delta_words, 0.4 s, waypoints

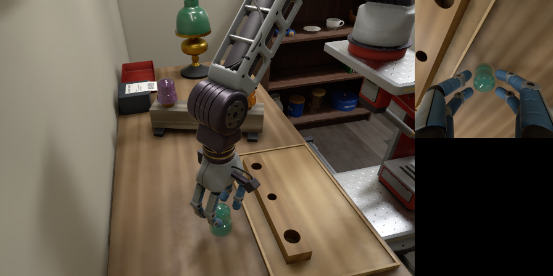R 6 502 432, 0 100 0, -69 0 -72, 41, tips 18 -29 147, 18 28 146, -18 29 147, -18 -29 147. Base. Camera 566, -3 59 81, 100 5 0

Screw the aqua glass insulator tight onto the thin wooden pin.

R left 1 down 15 away 1 tipaway 0 close 30t500516496i500480495m500480494r500521494 B500500500
